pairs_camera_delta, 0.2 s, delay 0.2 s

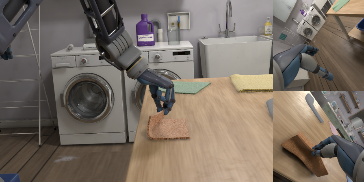R 72 49 957, 12 97 21, 98 -9 -15, 0, tips 12 31 106, 21 41 105, 7 43 107, -9 36 47. L -362 -88 965, 6 97 22, -7 22 -97, 81, tips 13 10 103, 18 -89 104, 3 -89 105, -11 -90 102. Camera 318, -6 -97 -22

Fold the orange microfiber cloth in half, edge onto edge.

R: position x=+31 y=+14 z=-2 rotation rx=+2.4 ry=-0.7 rz=+14.9 thumb thumb_x=+1 thumb_y=+19 thumb_z=-6 index index_x=-2 index_y=-6 index_z=-2 middle middle_x=-3 middle_y=-10 middle_z=-5 ring ring_x=+0 ring_y=+0 ring_z=+0
